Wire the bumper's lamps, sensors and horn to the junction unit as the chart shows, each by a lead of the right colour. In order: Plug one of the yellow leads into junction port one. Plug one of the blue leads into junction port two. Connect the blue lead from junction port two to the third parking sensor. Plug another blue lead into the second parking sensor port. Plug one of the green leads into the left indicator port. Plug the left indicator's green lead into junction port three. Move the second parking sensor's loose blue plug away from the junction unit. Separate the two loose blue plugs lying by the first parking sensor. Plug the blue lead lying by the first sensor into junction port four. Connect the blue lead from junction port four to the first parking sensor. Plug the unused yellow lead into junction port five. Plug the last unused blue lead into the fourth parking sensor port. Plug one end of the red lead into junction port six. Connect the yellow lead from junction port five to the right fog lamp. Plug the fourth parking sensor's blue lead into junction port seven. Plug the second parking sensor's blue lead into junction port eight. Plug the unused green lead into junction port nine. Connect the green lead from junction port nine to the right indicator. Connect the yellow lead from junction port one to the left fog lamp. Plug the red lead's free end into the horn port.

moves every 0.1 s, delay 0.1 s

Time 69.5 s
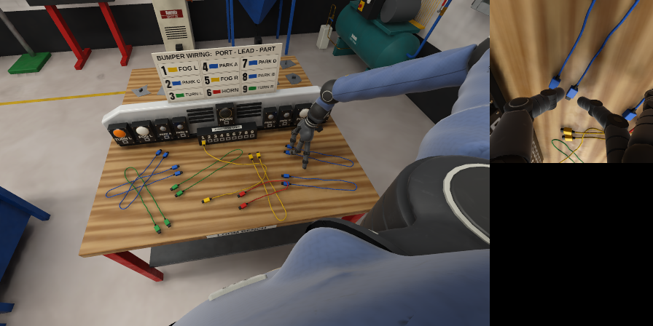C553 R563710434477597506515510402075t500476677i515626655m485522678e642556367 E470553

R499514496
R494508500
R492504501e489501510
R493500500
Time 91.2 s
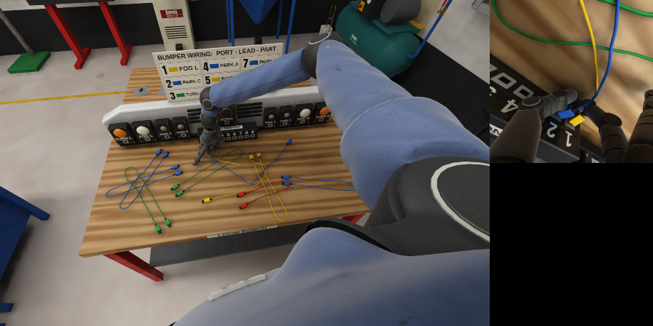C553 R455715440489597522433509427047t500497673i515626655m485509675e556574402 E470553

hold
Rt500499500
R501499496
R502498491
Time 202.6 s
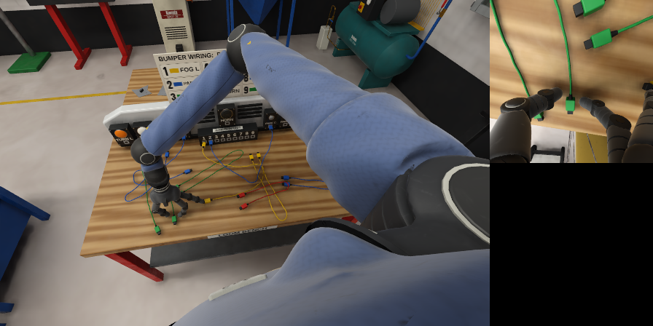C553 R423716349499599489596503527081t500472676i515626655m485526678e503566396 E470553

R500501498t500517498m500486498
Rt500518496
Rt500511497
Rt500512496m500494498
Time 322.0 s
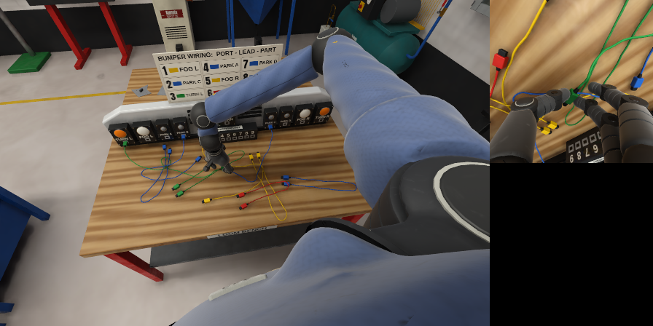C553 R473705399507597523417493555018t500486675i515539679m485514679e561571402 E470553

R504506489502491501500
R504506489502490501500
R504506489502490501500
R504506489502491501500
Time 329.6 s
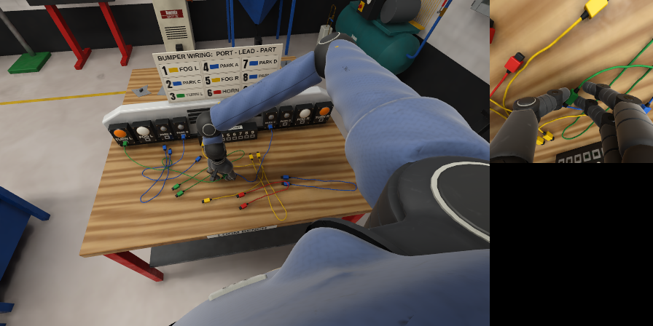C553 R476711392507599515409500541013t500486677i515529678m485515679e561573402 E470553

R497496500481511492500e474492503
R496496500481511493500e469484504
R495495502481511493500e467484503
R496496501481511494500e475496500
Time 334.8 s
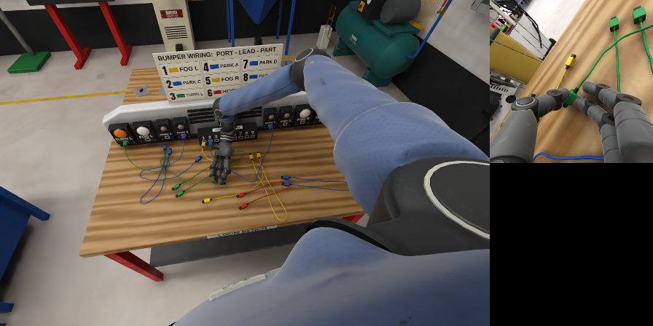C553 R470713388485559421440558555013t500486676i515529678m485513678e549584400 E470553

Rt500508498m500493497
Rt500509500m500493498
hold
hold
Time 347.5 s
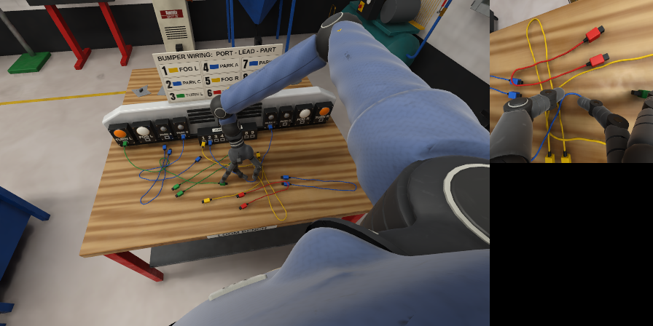C553 R505709390530590468405530497077t500476676i515630652m485523678e563562403 E470553

R500498500505500499500
R500497500507500499500
R500497499508500499500e499495500
R500497498509500499500
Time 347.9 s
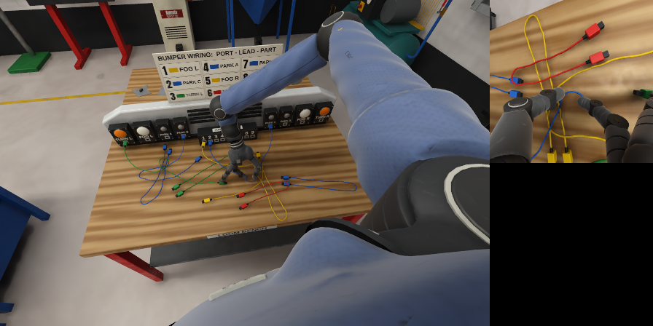C553 R505709391530592474405531500078t500476676i515631651m485523678e563561403 E470553

R500497497510500499500
R500497496509500499500
R500496497509500499500
R500497497509500498500
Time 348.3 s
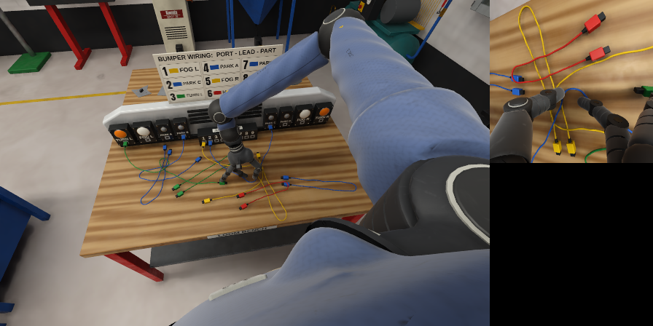C553 R505709391531594486405532504078t500476676i515631651m485523678e564560403 E470553

R499497497510500498500i500497503
R498497498510500499500i500496504
R499496497509500499500i500495505
R500497497509500499500i500494505
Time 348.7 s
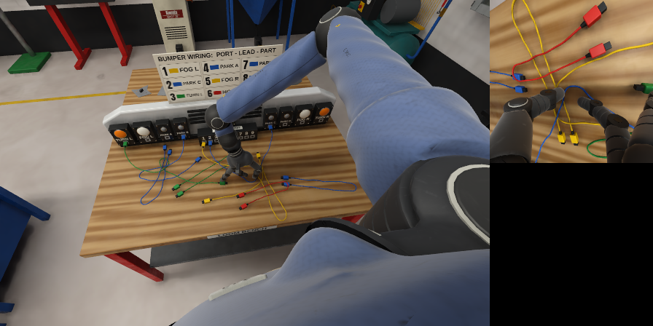C553 R505708390532595499406532508077t500476676i515629653m485523678e561559403 E470553

R500498497509500499500i500494505e489500501
R500498497509500499500
R500498497509500499500i500498502
R500499497510500498500i500500501
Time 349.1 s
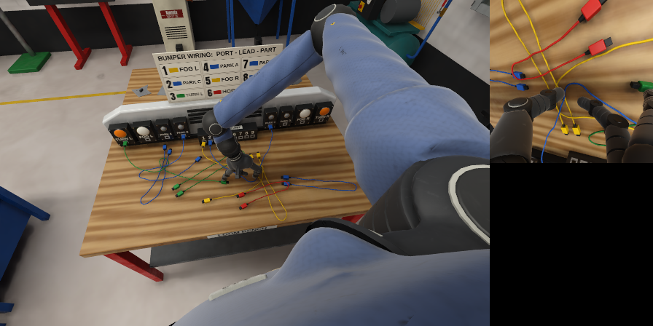C553 R505707390533594511406531513075t500476676i515624657m485523678e558558404 E470553

R500499496510500498500i500502499
R499499497509500498500i500503497
R499499497509500498500i500504496
R499500497509500498500i500504496e474501500
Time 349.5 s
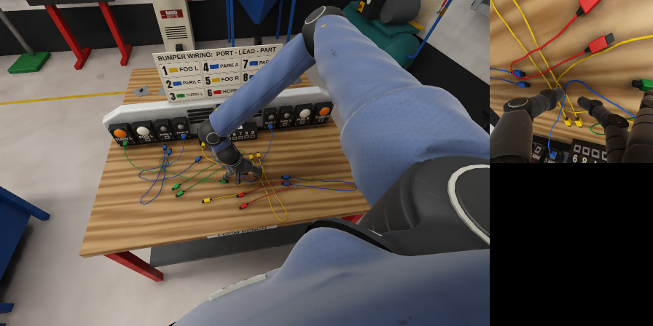C553 R505707390534591524406530517075t500476676i515626656m485523678e551559404 E470553

R500500496510500498500i500507493e468498500
R499500497510500498500i500505495e465498499
R499500496509500498500i500502498e465499498
R499500496509500498500i500498501e464500497
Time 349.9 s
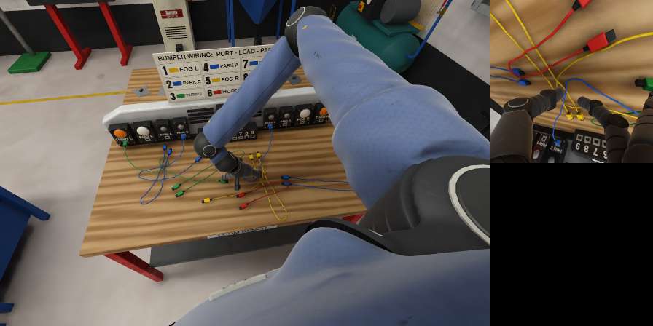C553 R505707390535586536407529521078t500476676i515631651m485523678e539559404 E470553

R500501497509500498500i500496504e464504495
R500502498509500498500i500494506e464503495
R501503498508499499500i500489510e466504493
R500502498505500499500i500485513
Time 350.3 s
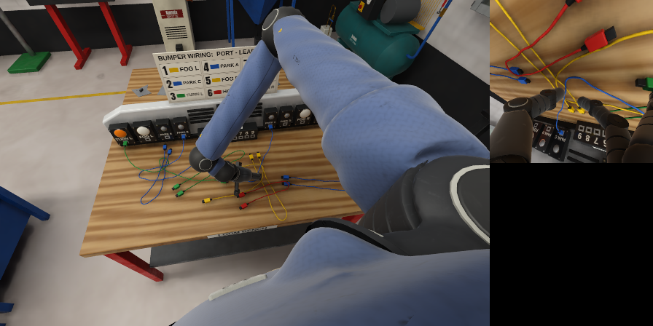C553 R505707389536581547407527525077t500476676i515630651m485523678e524559402 E470553

R501501498502500498500i500484514
Ri500484513
Ri500497502
Ri500508493
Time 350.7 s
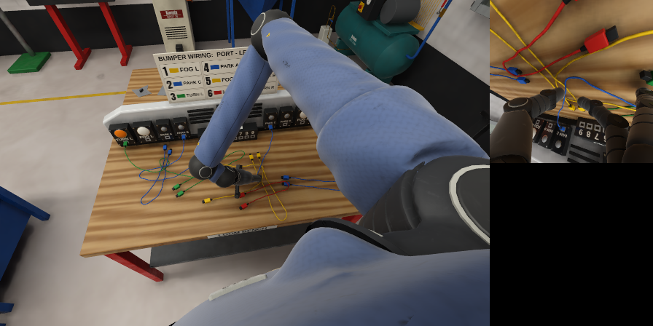C553 R506709389536578551407525526070t500476676i515615665m485523678e519560401 E470553

R499497498i500512490
R499488498i500510492e494485500
R499478499e497477501
R497474499497501502500i500502498e515471505
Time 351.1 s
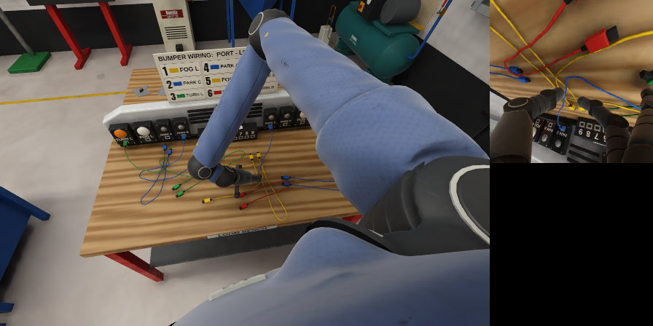C553 R506707389536578551407526526074t500476676i515624657m485523678e516558401 E470553

R496478499492501504500e536471508
R492486500487502507500e559474510
R489493501482503510500i500501499e576481508
R487497502479504513500e584487505
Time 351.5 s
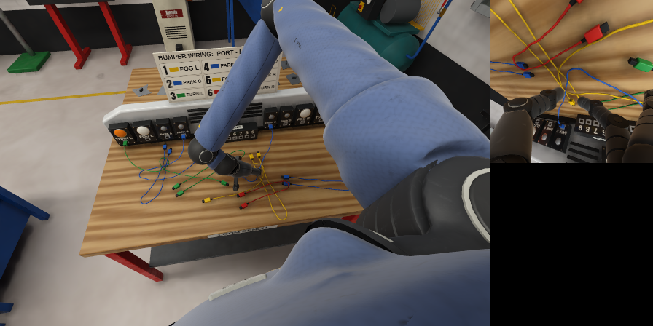C553 R504698389533585542406524525075t500476676i515626656m485523678e529546404 E470553

R485498501478504515500e586492501
R484496502477504517500e582496496
R484501501476504518500e579506493
R483501502476504520500e574515489
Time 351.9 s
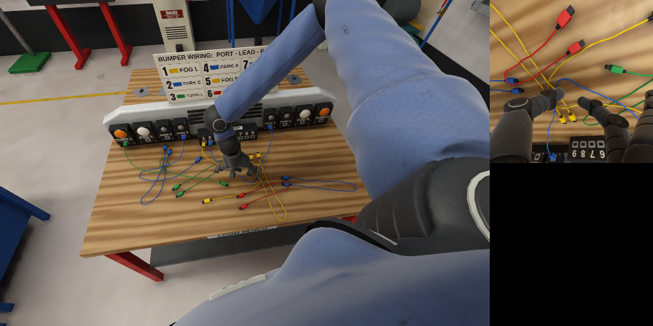C553 R497699389517598512404513524076t500476676i515626655m485523678e559542404 E470553

R485501503479503518500
R489502502482503516500e555536486
R490502501485503514500e545537488
R493505501486503512500
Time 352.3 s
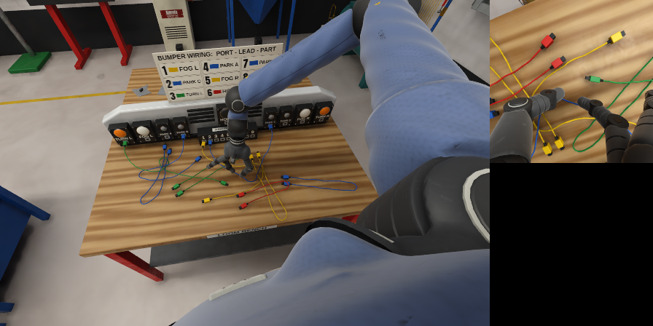C553 R490700389493598482404499527076t500476676i515626655m485523678e583550400 E470553

R491505500486503512500
R490504500486503512500
R492506500486503512500
R492506500486503511500
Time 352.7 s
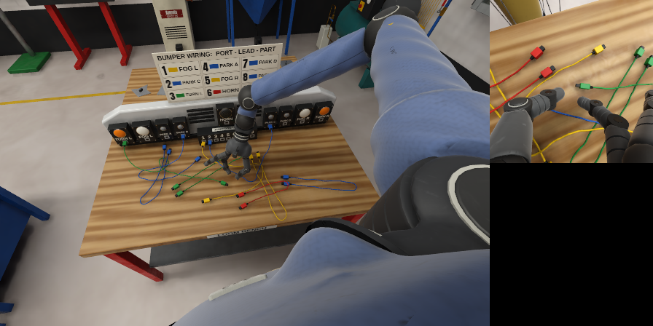C553 R486702389477590463406489532076t500476676i515626655m485523678e592558397 E470553

R492507500486503511500
R491507500487502511500
R491507500487502511500e494522499
R492506500486503510500
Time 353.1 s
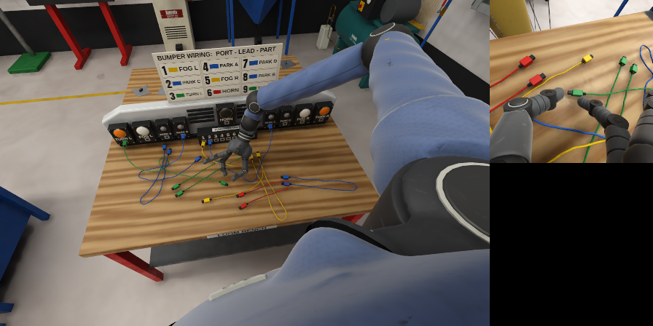C553 R481704389463576447409482538076t500476676i515626655m485523678e593567395 E470553

R493506500487503509500
R494505498490502508500
R496502498494501505500
hold
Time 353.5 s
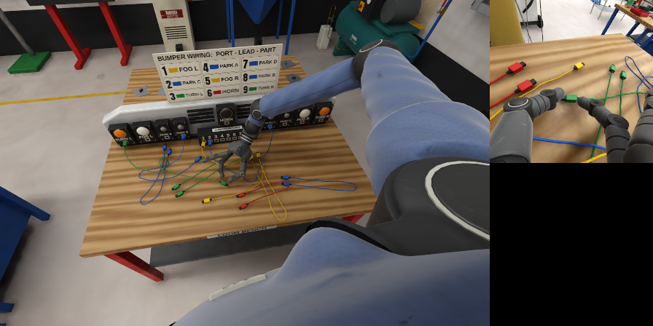C553 R478707388452560436413478544076t500476676i515626655m485523678e591576395 E470553

hold
hold
hold
R499499499
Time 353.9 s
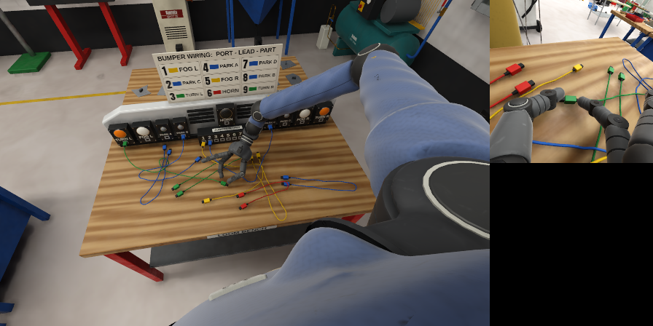C553 R478708388451558435414478545076t500476676i515626655m485523678e591577394 E470553

R499499500
hold
R499498499
hold
hold
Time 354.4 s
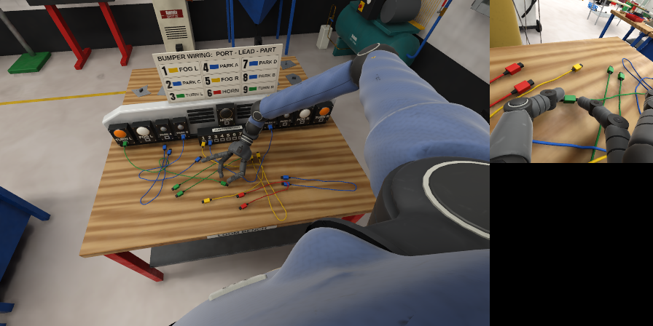C553 R478708389451558435414478545076t500476676i515626655m485523678e590577394 E470553

Rt500490500m500510500
hold
hold
hold
hold
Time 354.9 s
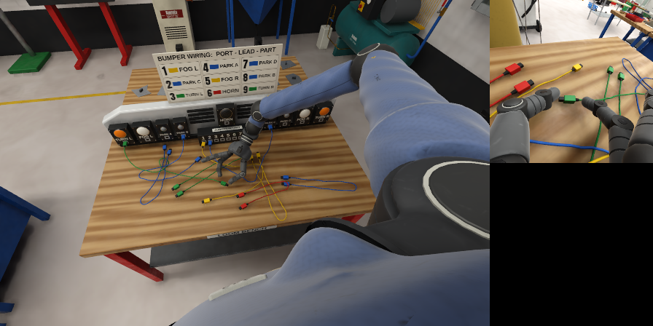C553 R477708389451558435414478545089t500467676i515626655m485531678e590577394 E470553

hold
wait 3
R499506498500499500500
R498512497500498500500
R498513497
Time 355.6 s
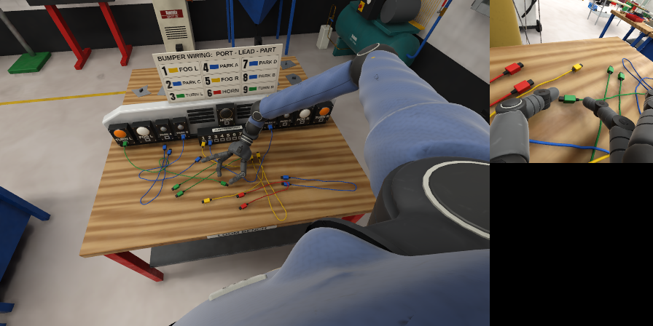C553 R477709389451558434413478545090t500467676i515626655m485532678e589578395 E470553

R499510498500499500500
R500508498
R500506498
hold
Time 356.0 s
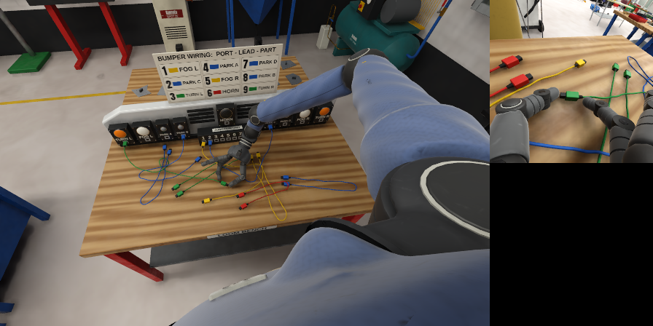C553 R477714388452557433413478543090t500467676i515626655m485532678e586581395 E470553

R500500499
Rt500501500
hold
Rt500503500m500492500
Rt500515499
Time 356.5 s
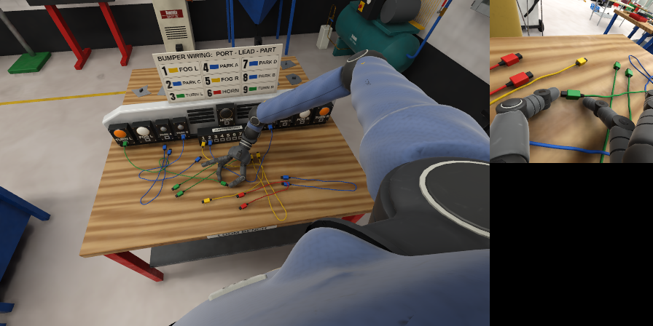C553 R477715388452557433413478543089t500467676i515626655m485532678e585582395 E470553

hold
hold
Rm500490497
Rm500483495
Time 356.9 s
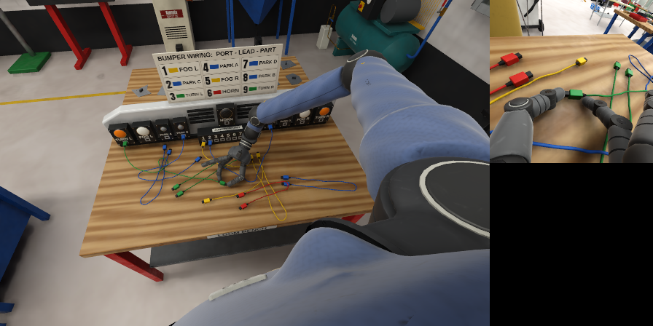C553 R477715388452557433413478543079t500477676i515626655m485532680e585582395 E470553

hold
hold
Rt500507498m500485496
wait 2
R499496498502500499500
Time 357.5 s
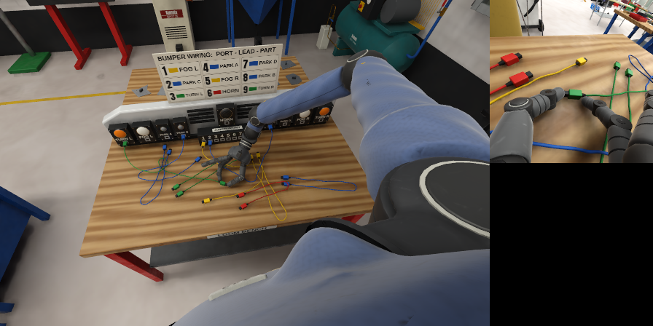C553 R477715388452557433413478543080t500476677i515626655m485530680e585582395 E470553

R499494498505500498500
R499494498507500496500
R499495497508500495500
R499496497509500495500e502487502
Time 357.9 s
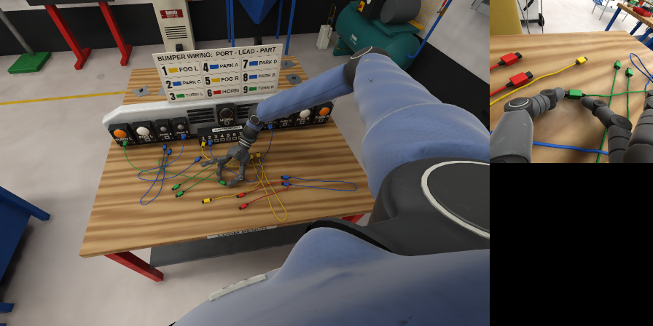C553 R477714388454563437412478542080t500476677i515626655m485530680e587579395 E470553

R499496498509500495500e501487502
R499496497509500495500e501489502
R499496497509500495500e500490502
R499497497509500495500
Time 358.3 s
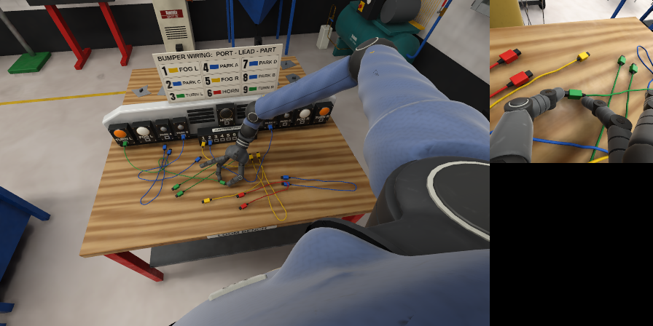C553 R477713388459573446411479539080t500476677i515626655m485530680e589574396 E470553

R499497497510501495500
R498497497510501495500
R498496497510500495500
R499497496509500494500
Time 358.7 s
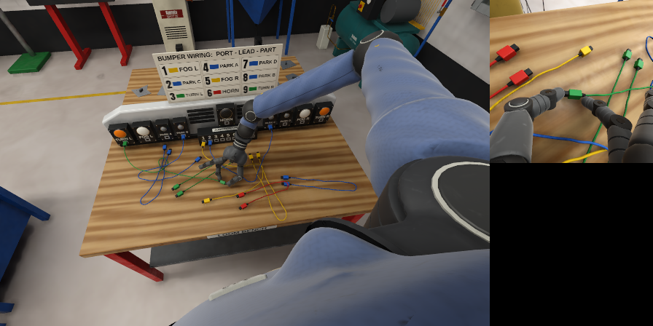C553 R477713387464583457409480538080t500476677i515626655m485530680e589570396 E470553

R499497497508500495500
R499497498505500497500
hold
hold
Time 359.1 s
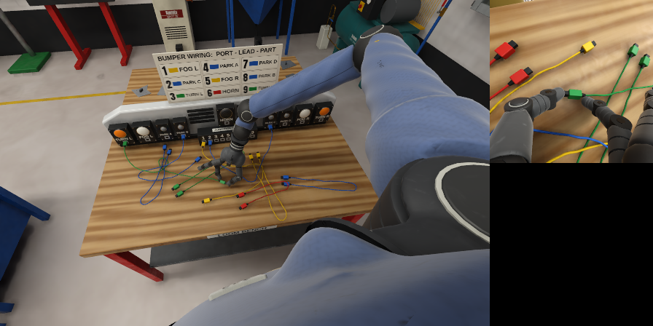C553 R477712387469589466408482535080t500476677i515626655m485530680e588567397 E470553

R499499498505500497500
R498498497510501495500
R497498495512501493500e489494504
R498498496513501493500e486493505
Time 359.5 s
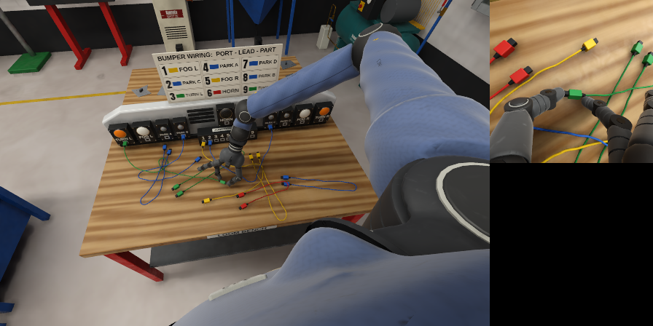C553 R476712387473592473408483535080t500476677i515626655m485530680e587566397 E470553

R498498496513501493500e481492506
R498498496513501493500e479494506
R498498496513501492500e477497506
R499499496513501492500e474501505
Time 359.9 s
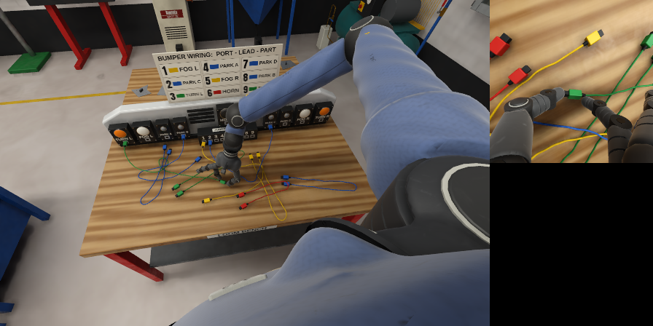C553 R476712386482598491407486533080t500476677i515626655m485530680e580563400 E470553

R498500496513501492500e471500506
R498500495513501492500e465500506
R498501495513502492500
R498501496513502492500
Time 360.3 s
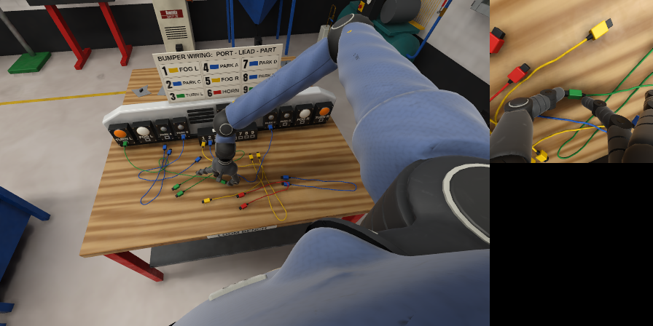C553 R476713386492599509406490532080t500476677i515626655m485530680e568563402 E470553

R499501496513501492500e465513502
R499500496513501493500e467521498
R499501496513502493500e465519499
R498501497512502493500
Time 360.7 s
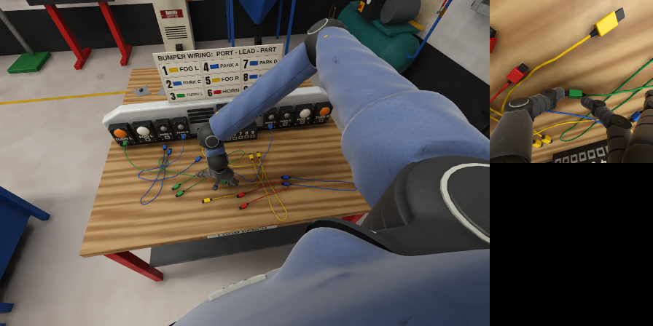C553 R476713385502596527406493533072t500480676i515626655m485523678e554567403 E470553

R498502497510501494500
R499502497509501494500e455502497
R500502497509502494500
R499502497509502495500
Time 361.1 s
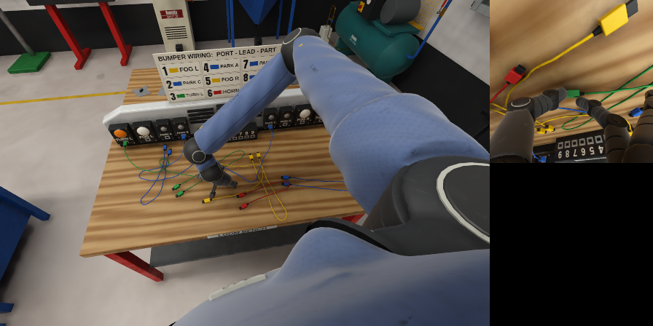C553 R476714385510591541406495533069t500481676i515626655m485519677e537570403 E470553

R499503497507501495500
R500503498506501496500
hold
hold
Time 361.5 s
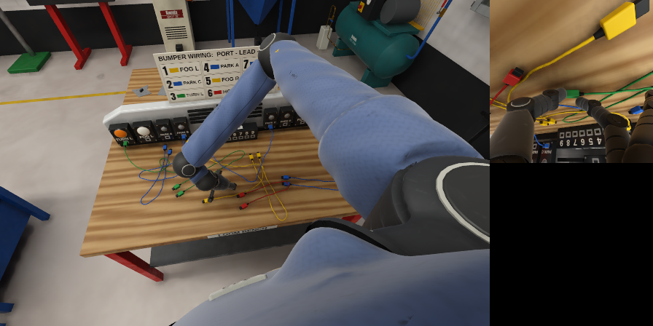C553 R476715385516585550406497535069t500480676i515626655m485519676e523573400 E470553

R501502499
hold
R501500499e499498500
R501496499e497491501
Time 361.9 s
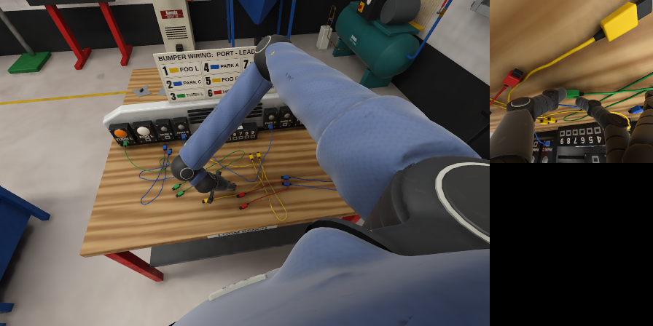C553 R476715385516584551406497535070t500480676i515626655m485519676e521574400 E470553

R500491499e495484502
R500484499e492476502
R500481498e495478502
R500486498
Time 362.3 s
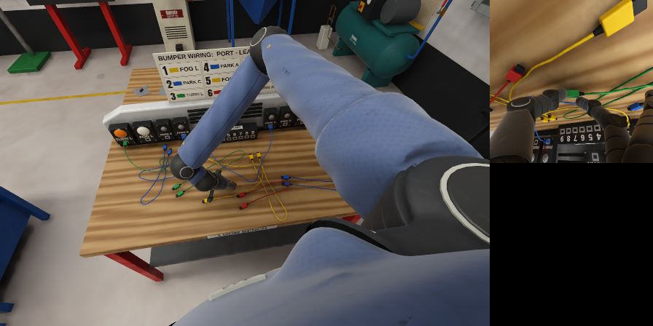C553 R476712385516584551406497535069t500481676i515626655m485519677e517567400 E470553

R500494498
hold
hold
R500500499501495499500
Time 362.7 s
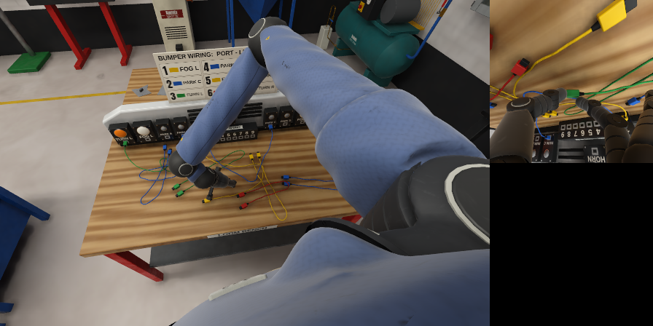C553 R476708385517585551406497535069t500481676i515626655m485519677e517564401 E470553

R500500499503489499500
R500500498503486499500
R501500498503486500500
R501500499504486500500
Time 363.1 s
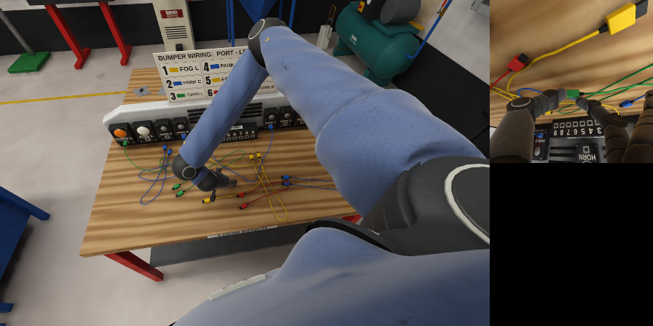C553 R476709385511583555403498522069t500481676i515626655m485519677e517564400 E470553

R501501500504486500500
R500501499503486500500e525506504
R500501500503486500500e540511506
R501501500503485501500e550511505
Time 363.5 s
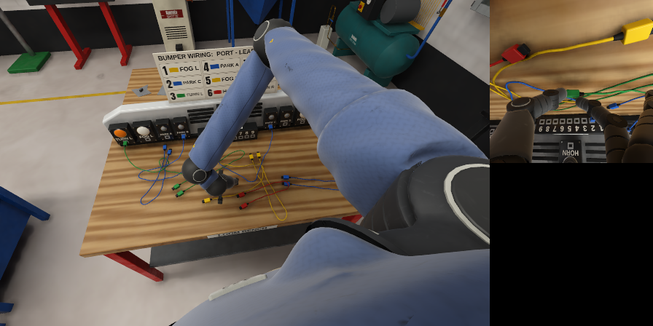C553 R476710386499580560400498502069t500481676i515626655m485519677e522565401 E470553

R501501499503485501500e553508505
R501500499503486501500e552502504
R500500499503487502500e543490503
R499501498503488502500e522475504
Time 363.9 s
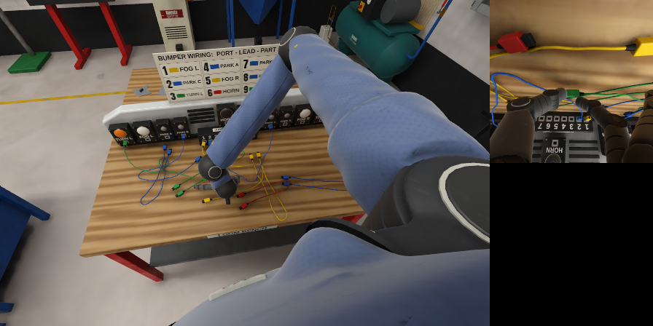C553 R476711387486578561402498481069t500481676i515626655m485519677e540570403 E470553

R499501497502488502500e508469503
R498502498501491502500e506476503
R499504498500495501500e506490501
R499506499e501497500
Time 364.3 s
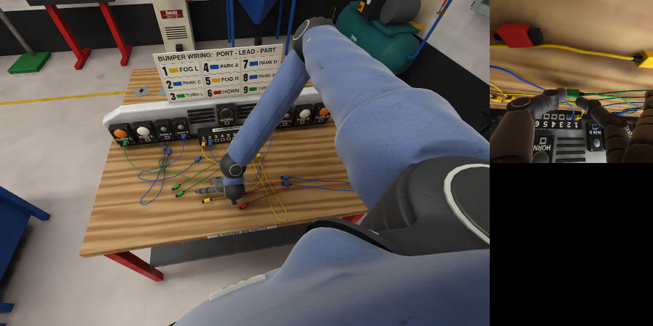C553 R476712387476575562406498466069t500481676i515626655m485519677e548564404 E470553

R499507499e498499500
R499506498e497500500
Re496497501
hold
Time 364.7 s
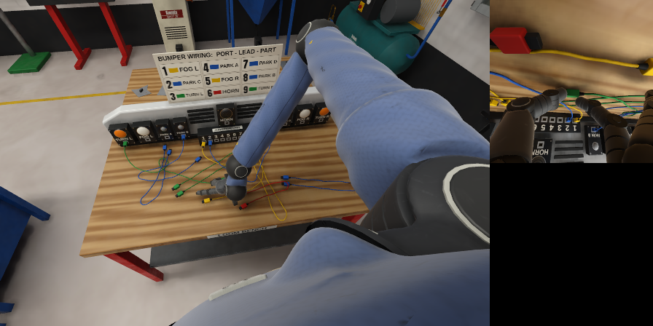C553 R475716387475575561406497465069t500481676i515626655m485519677e550566404 E470553

hold
Rt500498500m500502500
Rt500487500m500508499
Rt500488499m500507498
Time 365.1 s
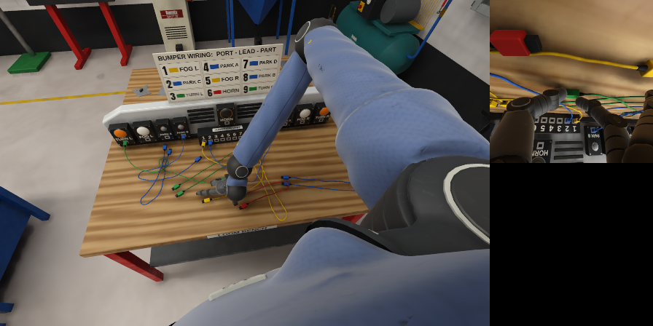C553 R475716387474575561407497464069t500481676i515626655m485519677e549565404 E470553

Rt500488498m500509499
Rt500488499m500508501
Rt500497501m500505502
Rt500501502
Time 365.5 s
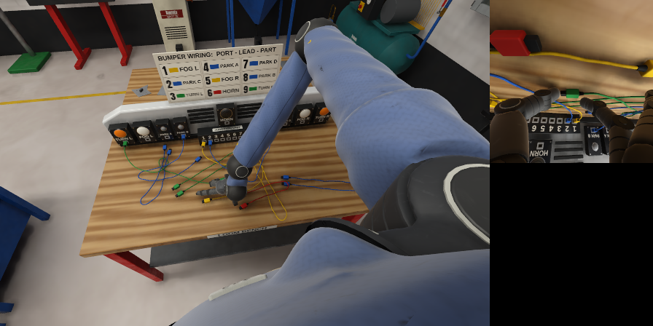C553 R475716387474575561407497464088t500466674i515626655m485528675e549565404 E470553

Rt500505502m500501501
Rt500508501m500500501
Rt500511500
Rt500513498
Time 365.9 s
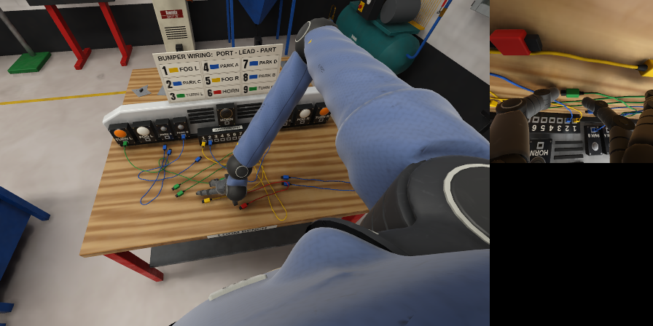C553 R475715387475575561407497464088t500468676i515626655m485531677e549565404 E470553

Rt500511497
Rt500504497
R499497498t500493500e503498501
R499492498t500489502e515501500
